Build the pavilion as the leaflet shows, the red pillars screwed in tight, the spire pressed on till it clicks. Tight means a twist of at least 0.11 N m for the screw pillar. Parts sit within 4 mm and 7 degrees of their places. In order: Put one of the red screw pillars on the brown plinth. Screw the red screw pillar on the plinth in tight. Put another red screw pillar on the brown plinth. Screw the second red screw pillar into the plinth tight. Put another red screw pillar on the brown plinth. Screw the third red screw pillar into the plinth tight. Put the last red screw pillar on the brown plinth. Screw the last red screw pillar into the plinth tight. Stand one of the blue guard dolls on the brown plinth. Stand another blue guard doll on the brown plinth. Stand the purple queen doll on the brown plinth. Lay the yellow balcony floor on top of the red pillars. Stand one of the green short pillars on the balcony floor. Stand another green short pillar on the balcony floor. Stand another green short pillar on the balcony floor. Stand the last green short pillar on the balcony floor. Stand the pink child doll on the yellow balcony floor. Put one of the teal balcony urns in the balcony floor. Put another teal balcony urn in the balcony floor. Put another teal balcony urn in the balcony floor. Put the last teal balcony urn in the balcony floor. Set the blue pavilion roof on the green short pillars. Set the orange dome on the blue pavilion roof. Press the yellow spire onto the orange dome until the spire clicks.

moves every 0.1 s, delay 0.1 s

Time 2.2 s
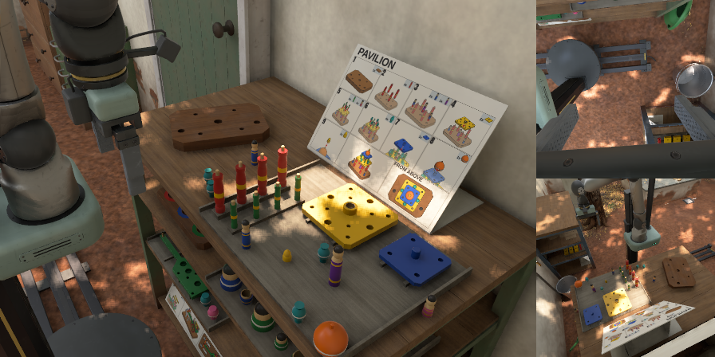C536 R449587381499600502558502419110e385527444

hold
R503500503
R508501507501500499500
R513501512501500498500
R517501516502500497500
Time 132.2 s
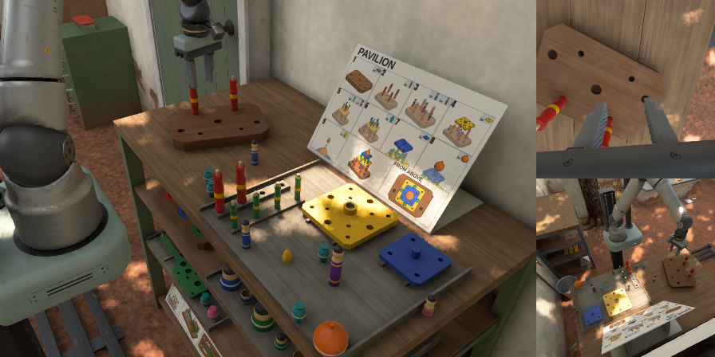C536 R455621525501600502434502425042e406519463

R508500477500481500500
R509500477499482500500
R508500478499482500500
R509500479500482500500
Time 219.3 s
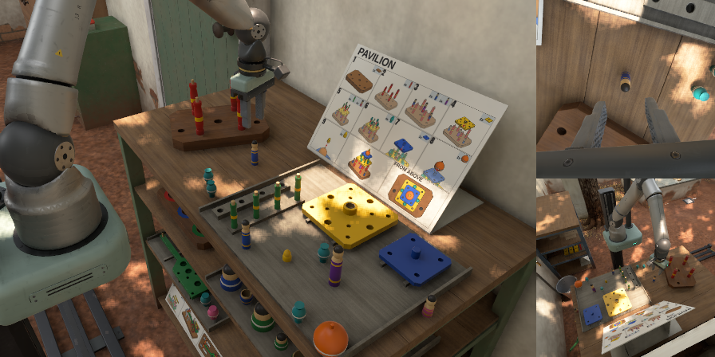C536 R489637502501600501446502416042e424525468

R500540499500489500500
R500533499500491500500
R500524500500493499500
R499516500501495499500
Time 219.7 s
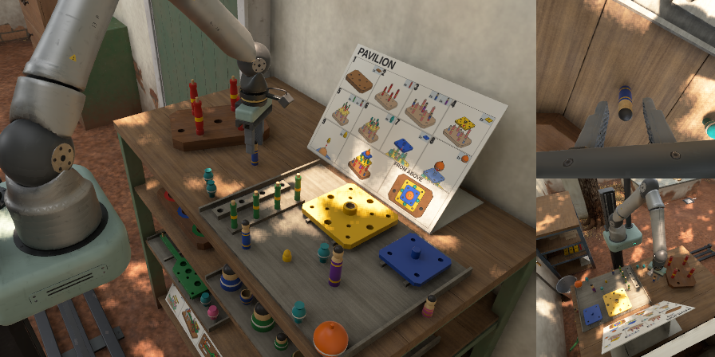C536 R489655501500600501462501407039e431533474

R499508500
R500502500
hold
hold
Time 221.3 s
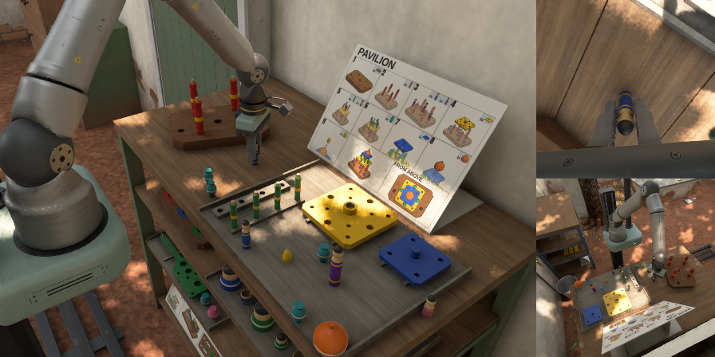C536 R489659502501600502466502406020e433534475

R500500500500500500496
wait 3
R501494500
R501487500
R500480500
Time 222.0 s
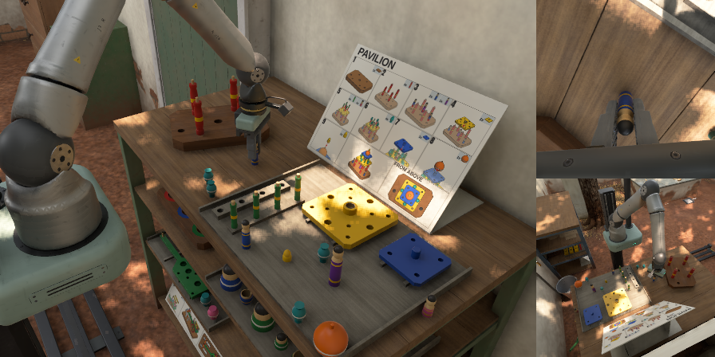C536 R489658502501600502466502406016e433534475

R500474501
R503468506499496501500
R508466512499493501500
R513474520500489500500
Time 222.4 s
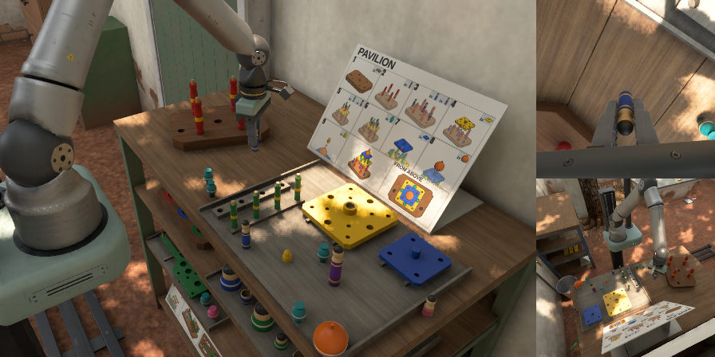C536 R489647503501600502468502405016e429529471

R515484526500486500500
R516491530500484500500
R516494530500484500500
R513496530500484500500
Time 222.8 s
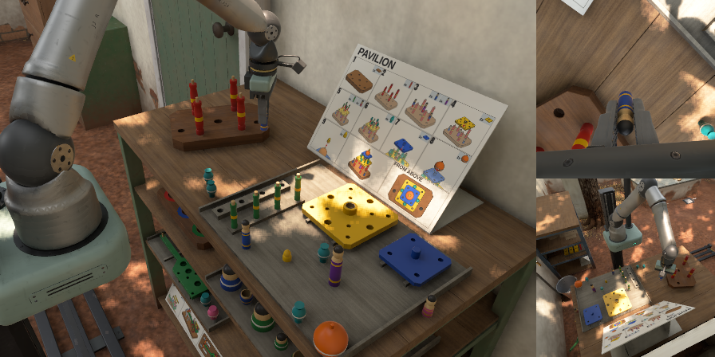C536 R496639513500600501488501401016e432531472

R510496531501485500500
R498497535501486500500
R487498537500488500500e494512514
R479499536500490499500
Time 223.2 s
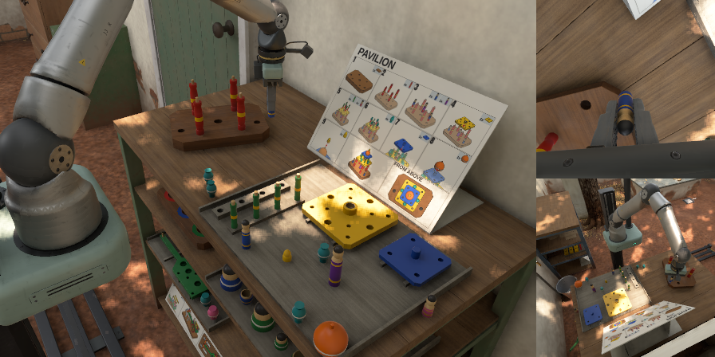C536 R498637527499600502511502401016e436538477

R476501533500491500500
R482508523500494500500
R490516514500496500500
R495517507
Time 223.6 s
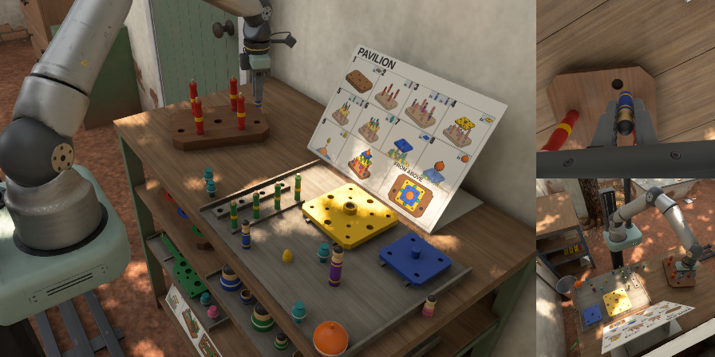C536 R489638541500600501524501403016e432542483

R499514503
hold
R501502500
hold
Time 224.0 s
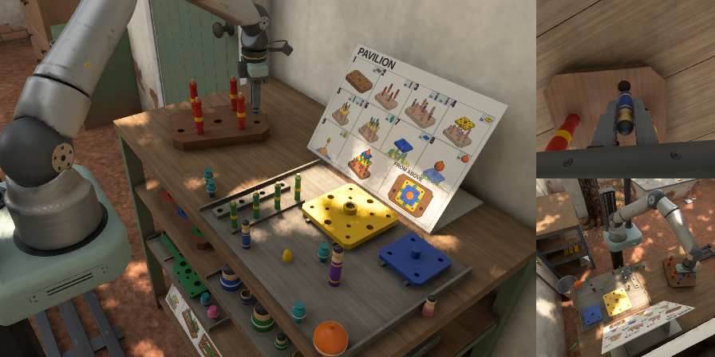C536 R488644543499600501526501403016e432545485

hold
R501502501
R501504501
R501508501
R501510501
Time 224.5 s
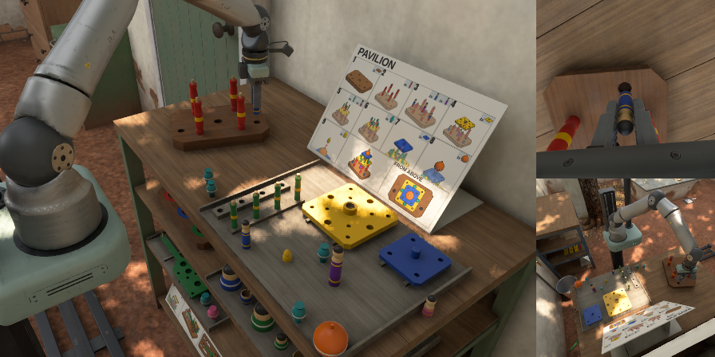C536 R489645543500600501526501403016e433546485

R501510501
R501510501
R500508501
R500505500
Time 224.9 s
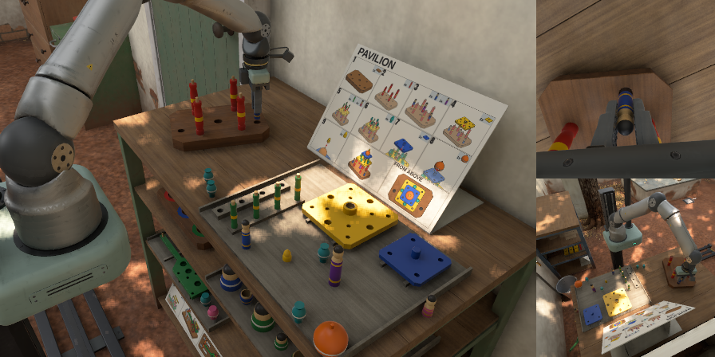C536 R489649544500600501526501403016e434548486

hold
R501501500
hold
R500500500
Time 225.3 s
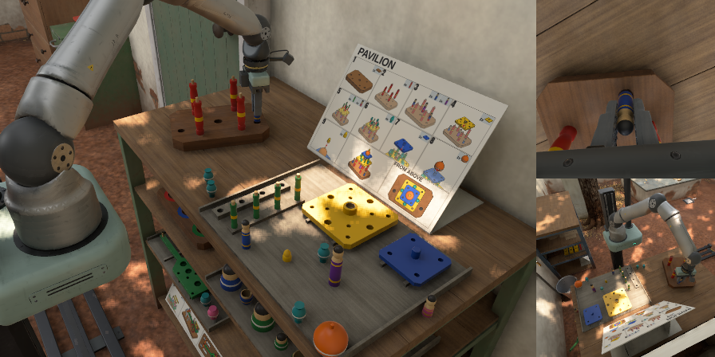C536 R489650544500600501526501403016e434549487

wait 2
R500501500
hold
R499501500
R499501500
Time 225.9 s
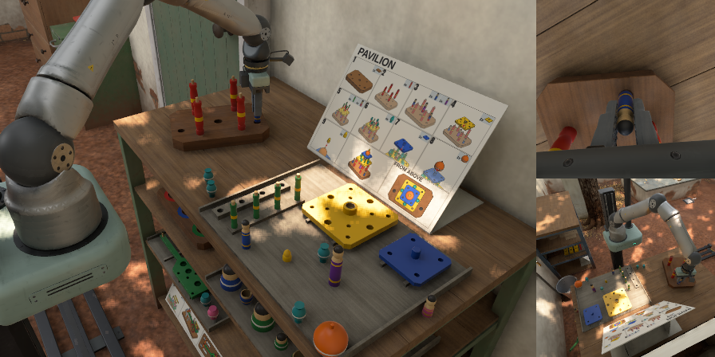C536 R489651544500600501526501403016e434549487

hold
R500501500
hold
hold
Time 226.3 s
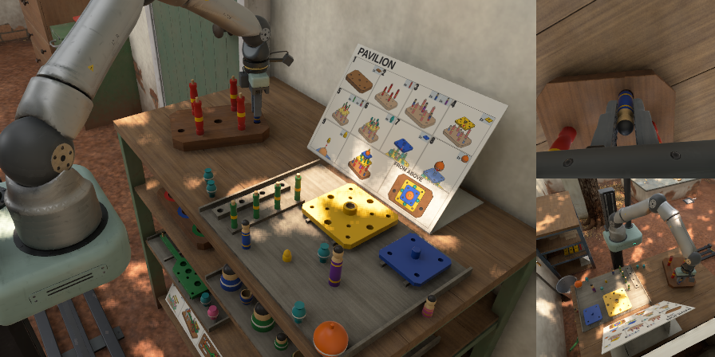C536 R489651544500600501526501403016e434549487

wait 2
R501501499
R501502499
R500502499
R500502500
R500503500
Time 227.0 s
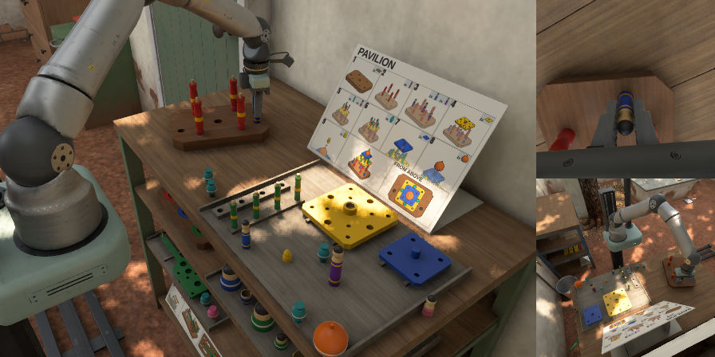C536 R489652543500600501526501403016e434549487

hold
R501501500
hold
hold
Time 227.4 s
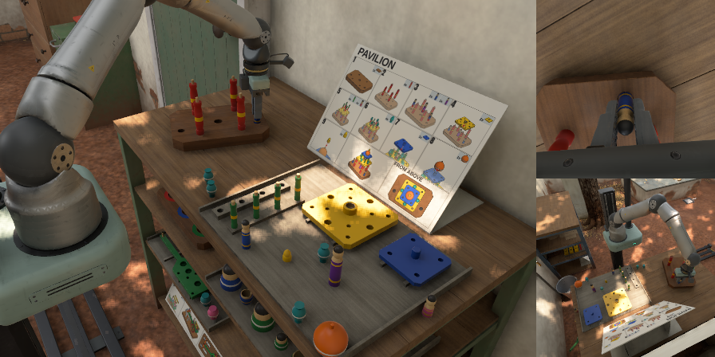C536 R489653543499600501526501403016e435550487

R500501500
R500502500
R500503500
R500503500
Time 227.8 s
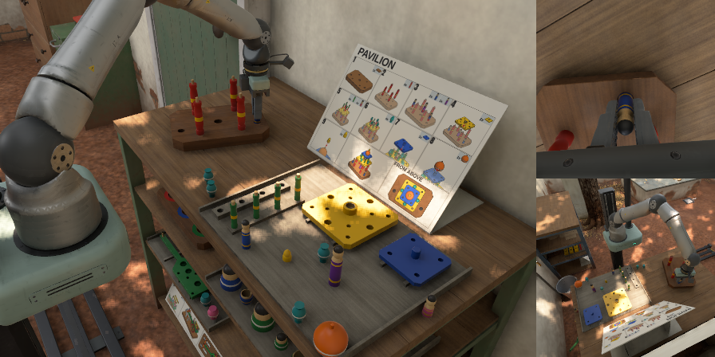C536 R489653543499600501526501403016e435550487

R500503500
R500503500
R500503500
R500502500
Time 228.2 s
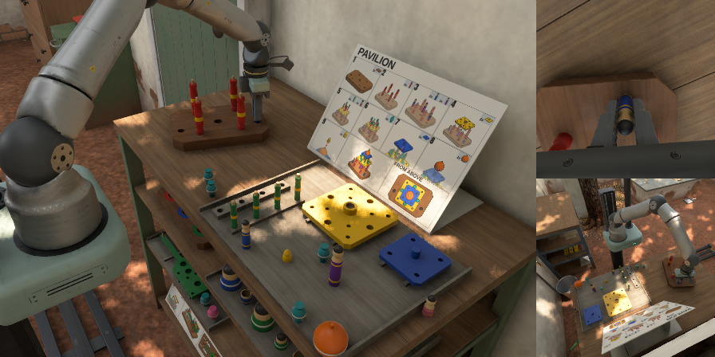C536 R489654543500600501526501403016e435550488

hold
hold
R500500500501500500518
hold
R500500500500500500500
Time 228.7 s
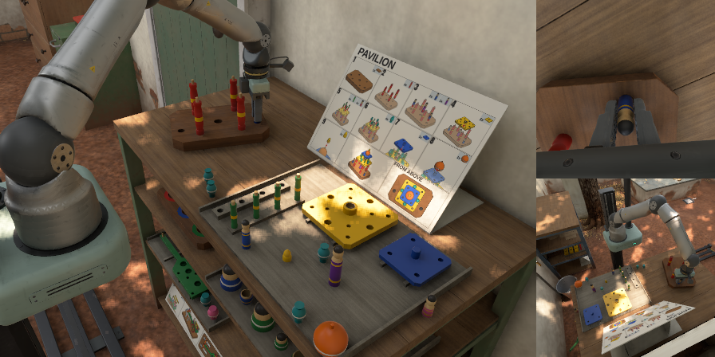C536 R489655543500600502526502403033e435550487

hold
hold
hold
R500493500
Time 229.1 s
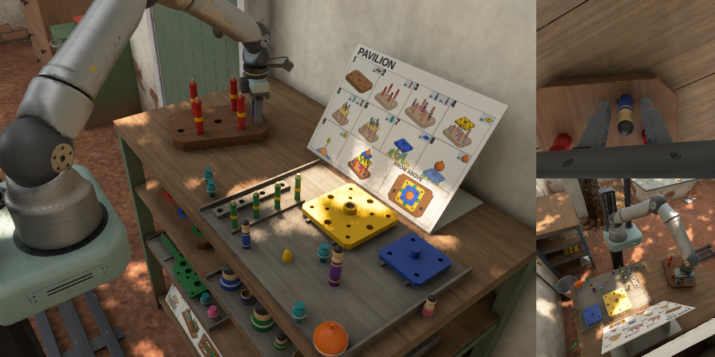C536 R489655543500600502526502403034e435550487

R500486499500500500505
R500478499
R500472500
R500464500
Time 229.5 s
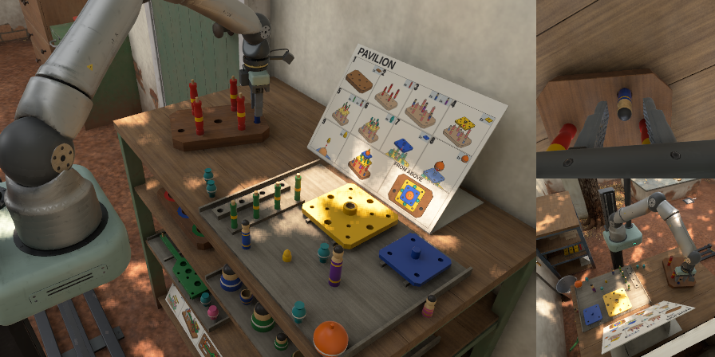C536 R489648543500600502526502403039e434547486

R499459499
R499458492500497500500
R499462484500494500505e491478484
R499473471500490500500
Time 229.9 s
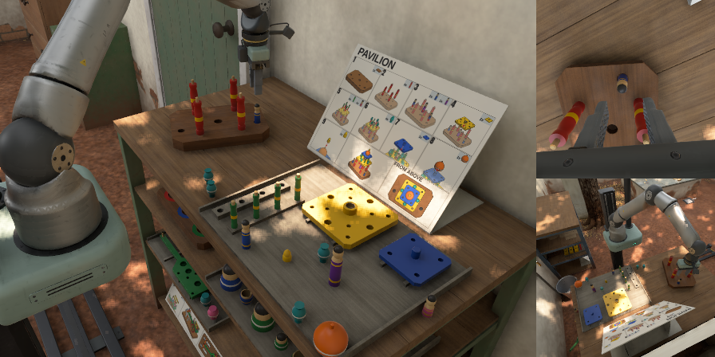C536 R489630541500600502529502404039e432539480

R498486462499487500500
R499495456499485500500
R499500456500484500500
R500501455500485500500
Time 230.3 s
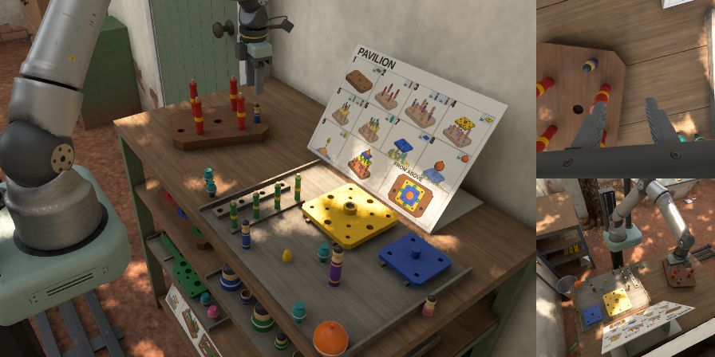C536 R489624524500600502548502412044e429528470

R500499454499485500500
R499499455499484501500
R498499456500484501500
R498499455500485500500
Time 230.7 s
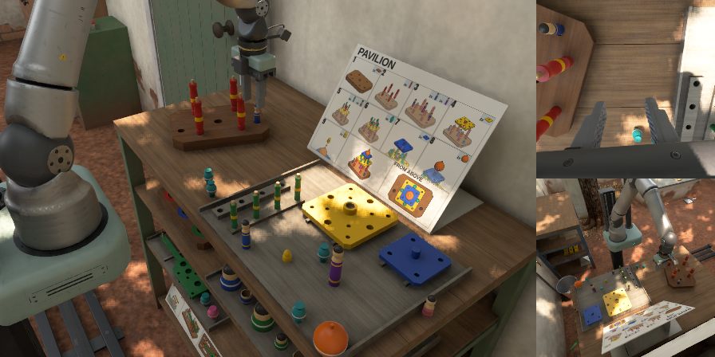C536 R489624504499600502567502426044e429520457

R498500455499485500504
R498500456499485500500
R499500456500485500500
R499499456500485500500
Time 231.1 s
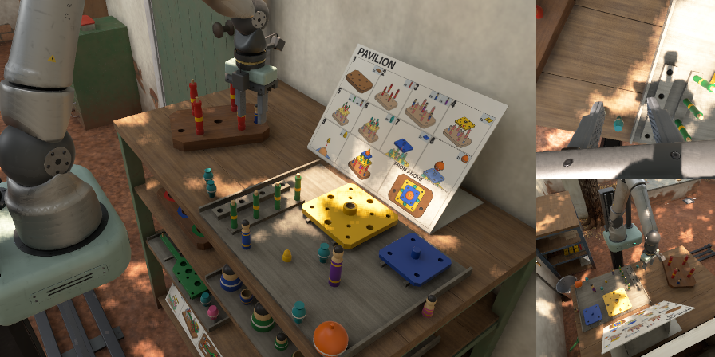C536 R488624484499600501583502444048e427514445

R498499456499484500500
R498499455499484500500
R499499453500485500500
R500500453500485500500
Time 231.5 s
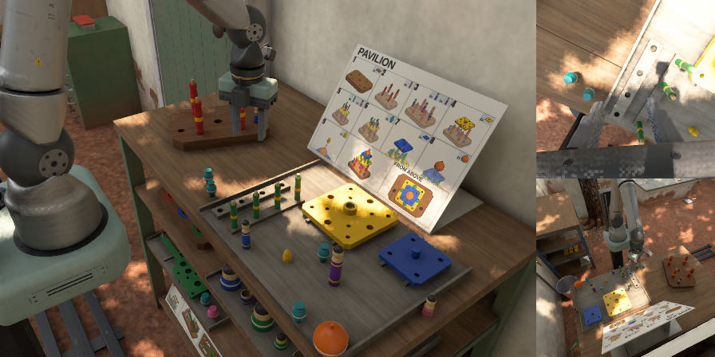C536 R488624464499600501594502465048e425510434

R500501454499485500500
R499501455499484500500
R498501455500484500504
R498500455500485500500
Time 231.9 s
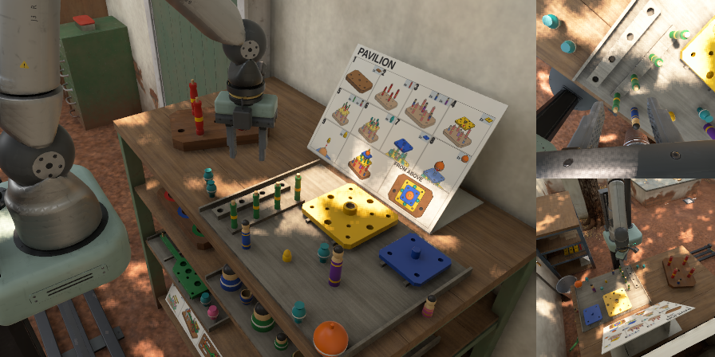C536 R488624444499600501599502488048e423507425

R498502455499485500500
R499514460499484500500
R500526468500484500500
R500530484500487500500
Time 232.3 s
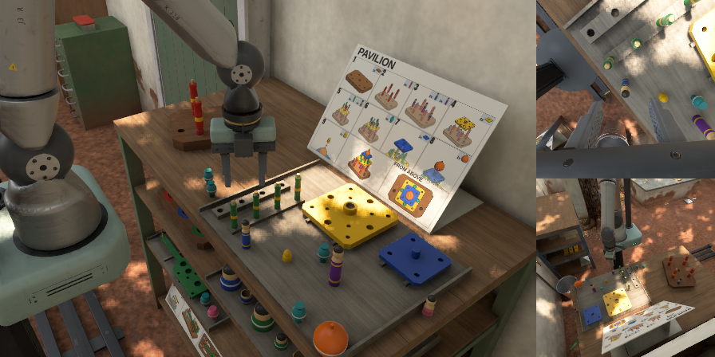C536 R488628426498600500599502512052e422507420

R499528496499490500503
R500522501499493500500
R501516500500496500496
R500508500
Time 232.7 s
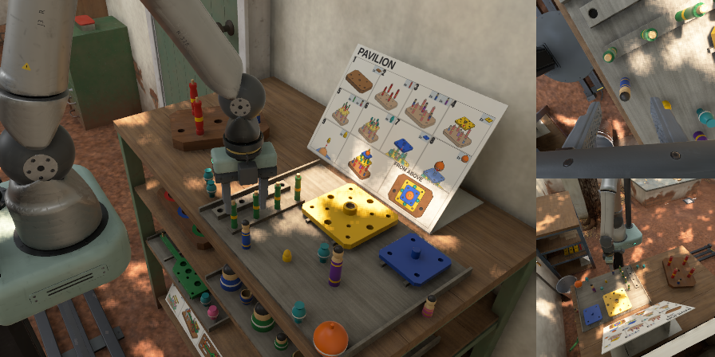C536 R488639423498600499597502526055e431509424

hold
hold
hold
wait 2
R500504500500500500497e503501505
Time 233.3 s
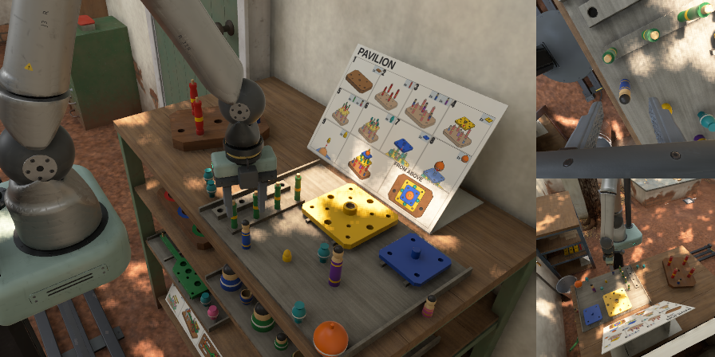C536 R488641423498600500597502526051e433510424

R499508500500500500496
R499513501500500500496
R498517501500500500496
R499521500500500500496
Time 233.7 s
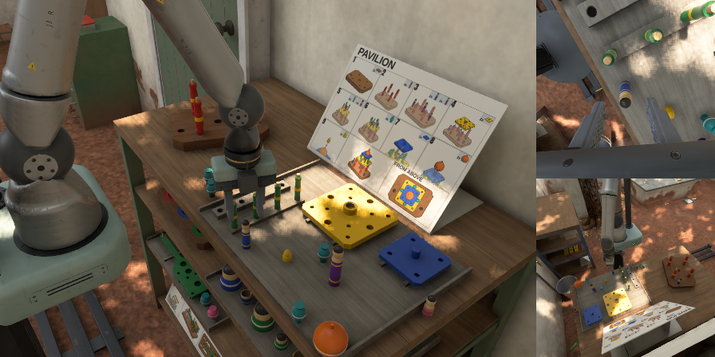C536 R488644424498600500597502526046e436511426

R499524499500500500496
R499522499
R499517501
R500512501
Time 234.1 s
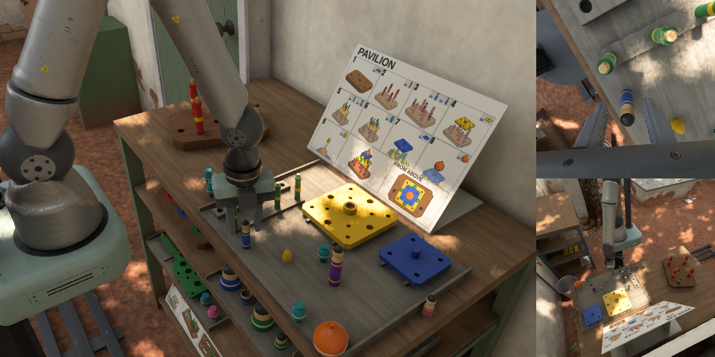C536 R488654423498600500596502526039e445515428

R500509499
R500505499
R500502500500500500503
hold
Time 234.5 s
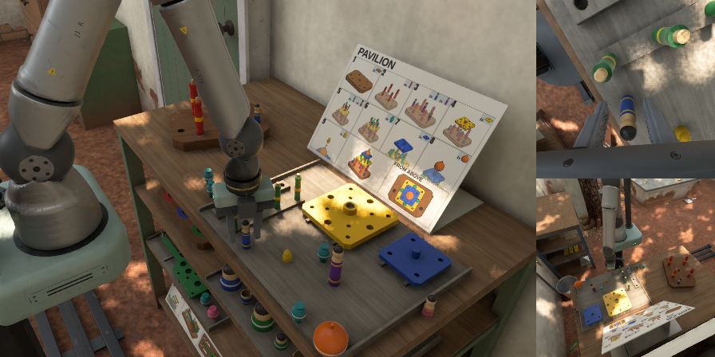C536 R487658423498600500596502526039e449517428

R500499500500500500496
hold
R500500500
hold
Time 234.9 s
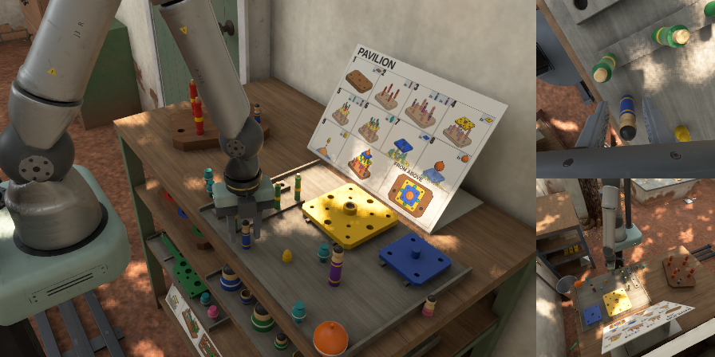C536 R487658423498600500596502526038e449517428

hold
hold
R500500500500500500496
hold
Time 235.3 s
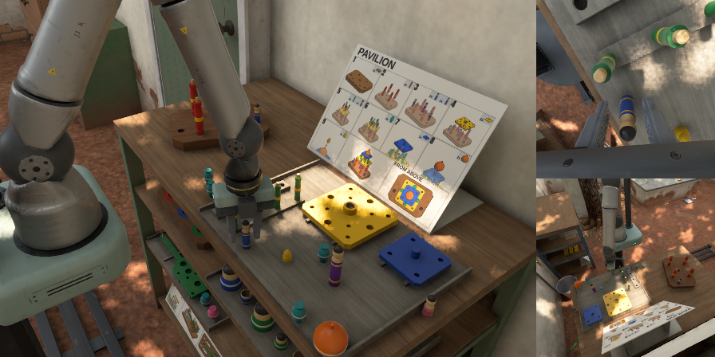C536 R488658423498600500596502526034e449517428

R500500500500500500496
hold
R500500500500500500496
hold
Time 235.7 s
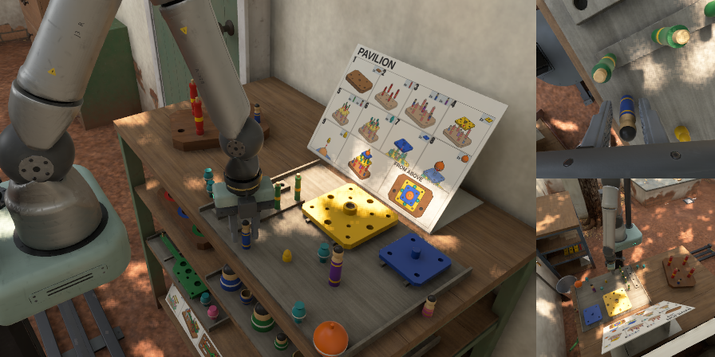C536 R488658423498600500596502526026e449517428

R500500500500500500496
hold
R500500500500500500496
hold
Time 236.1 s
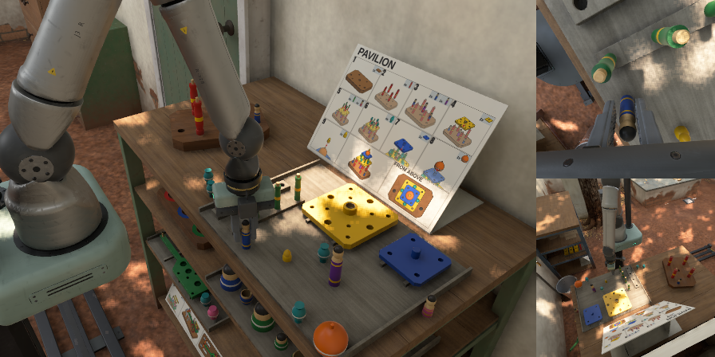C536 R488658423498600500596502526018e449517428

R500500500500500500496
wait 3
R500500500500500500496
hold
hold
R500494500
R501487500
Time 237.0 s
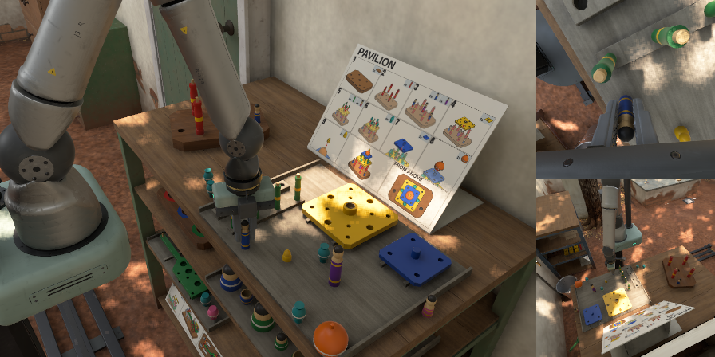C536 R488658423498600500596502526016e449517428

R501479500
R501473500
R500466501
R499461503500499500500
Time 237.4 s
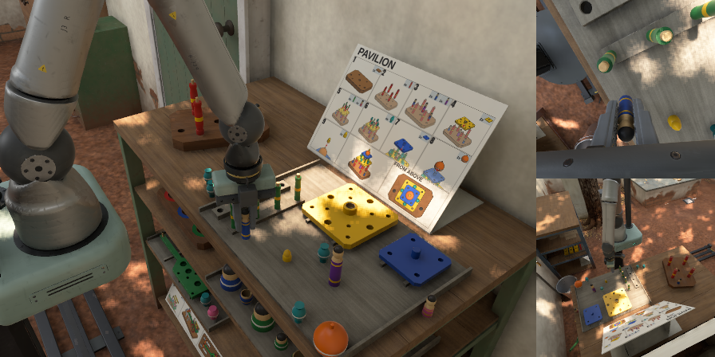C536 R488649423498600500596502526016e441513427

R496462510500496500500
R492468518500493500500
R487480526500488500500
R482491532500485501500
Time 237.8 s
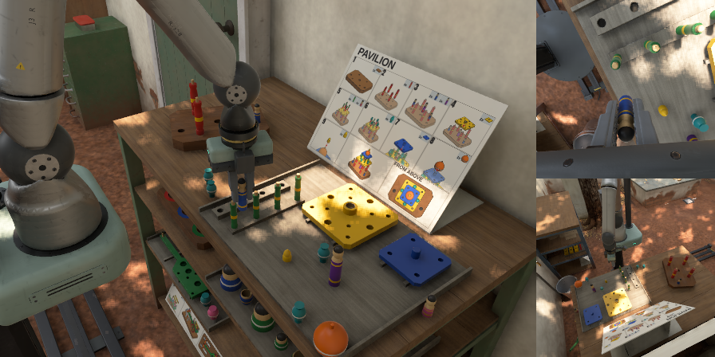C536 R486633428499600500595501532016e425507422

R480497537500484501500
R480498540500484500500
R479500540500484500500
R479501539500484500500
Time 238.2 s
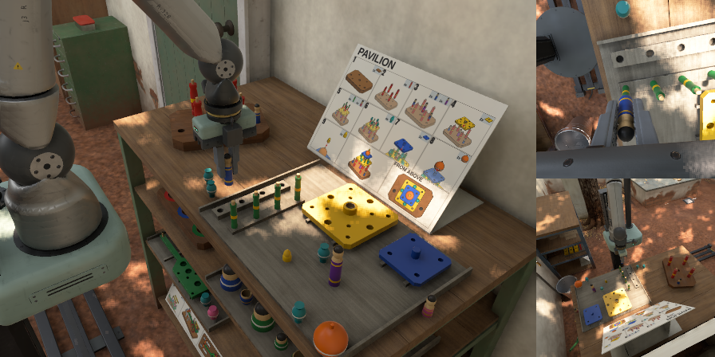C536 R477630443499600499585502553016e419506421

R480501536501484500500
R480500535501484500500
R480500536500484501500
R480499538500483501500
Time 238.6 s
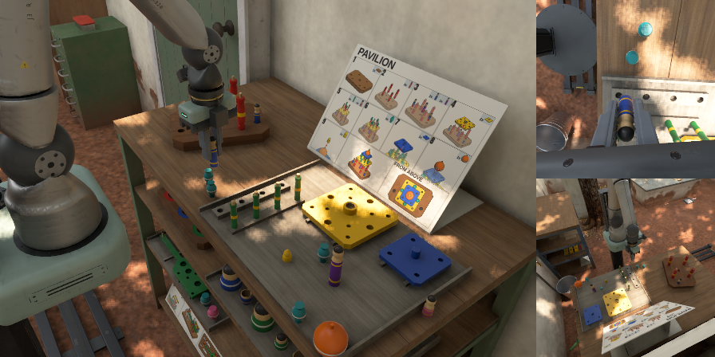C536 R468631459499600499569501572016e417506424

R481499538500483500500
R482500538501484500500
R482500539501484500500
R481498539500484500500
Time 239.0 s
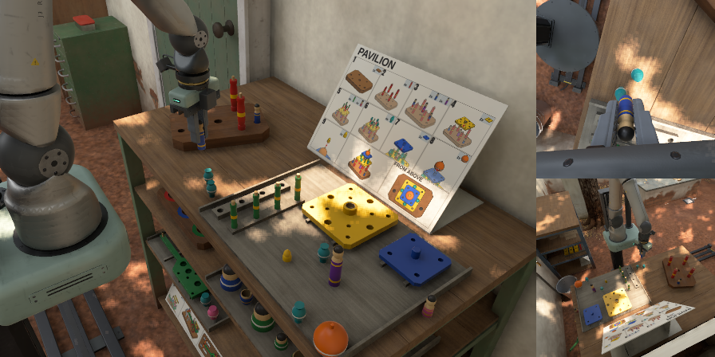C536 R459631476499600498548502587016e417507429

R479498538500484500500e499504518
R479500537501484501500
R479501537501484501500
R480501536500484500500
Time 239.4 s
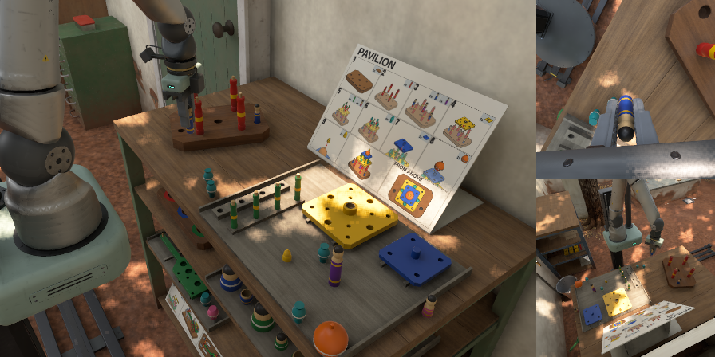C536 R450630493499600498525502597016e417509436

R480500535500484500500
R481500535500484500500
R485502537501484500500
R489507539501485500500
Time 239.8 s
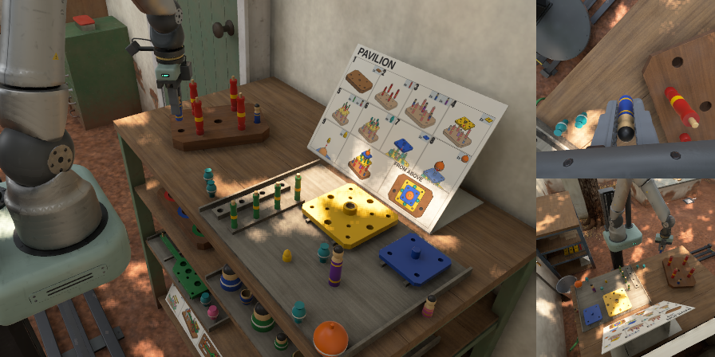C536 R441630508500600498501502600016e418511445

R495511540500486500500
R498514539500487500500
R500518529501491500500
R501520517501495500500e504513520
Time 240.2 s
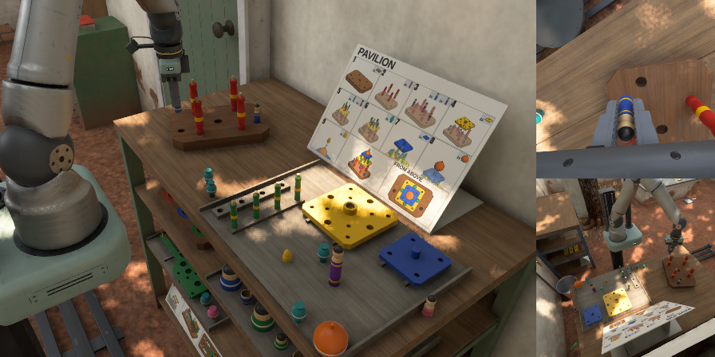C536 R437635526500600497479503598016e421518458

R501518507
R499515502
R499509499
hold
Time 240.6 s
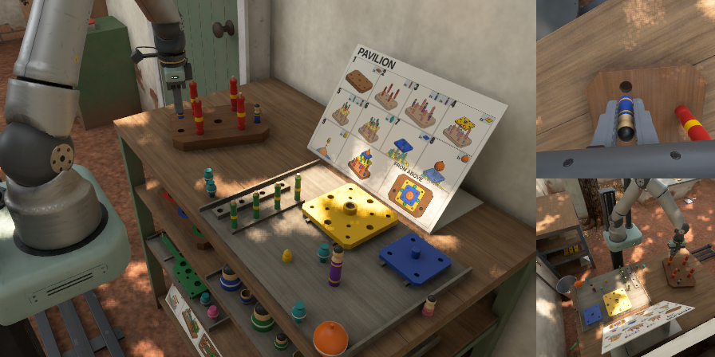C536 R437642530500600498475502597016e423523465

hold
hold
R500502500
R499505500
R499509500
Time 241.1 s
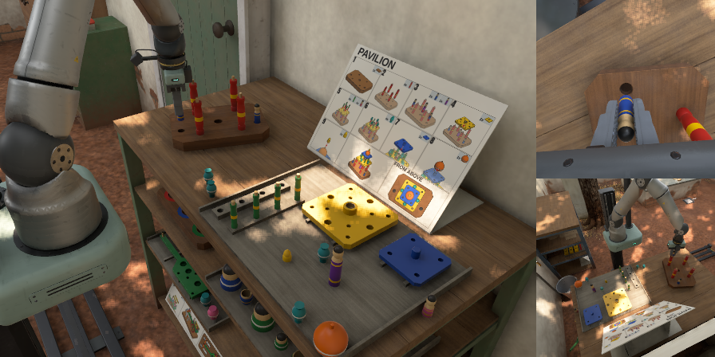C536 R437644530500600498475502597016e423523465

R499511501
R499512501
R499510501
R499508500
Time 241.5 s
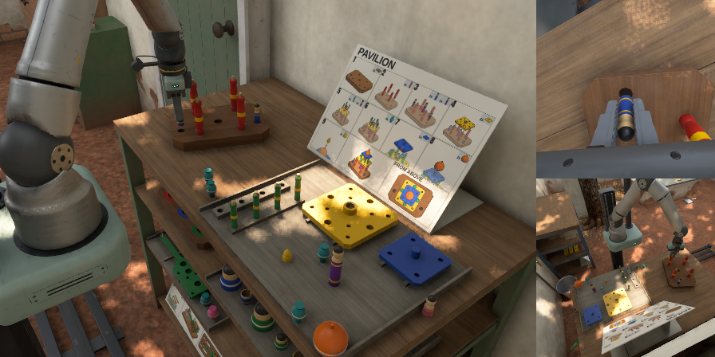C536 R437648530500600498475502597016e423525468

R499507500
hold
hold
hold
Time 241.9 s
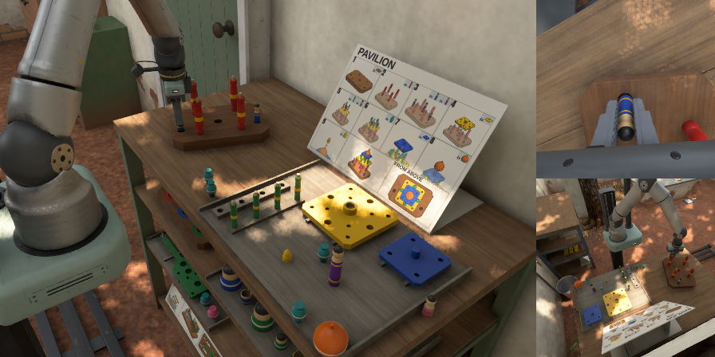C536 R436651530500600498475502597016e424526470

hold
R501501499
hold
R501502499
R501503500
